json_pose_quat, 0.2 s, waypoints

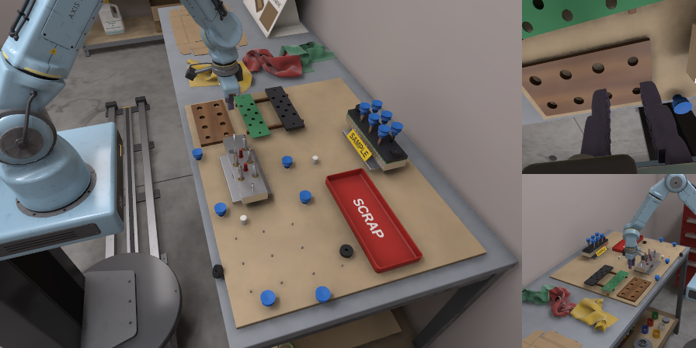R 495 200 120, 0 0 -100, 0 -100 0, 26. Base. Camera 368 -617 683, 18 66 -73, 96 -27 -2
{"arm": {"position": [0.495, 0.200, 0.120], "rotation": [0.000, 1.000, 0.000, 0.000], "gripper": 0.026}, "base": [0.000, 0.000, 0.000]}

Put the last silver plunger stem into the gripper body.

{"arm": {"position": [0.500, 0.252, 0.114], "rotation": [-0.001, 1.000, 0.000, 0.000]}}
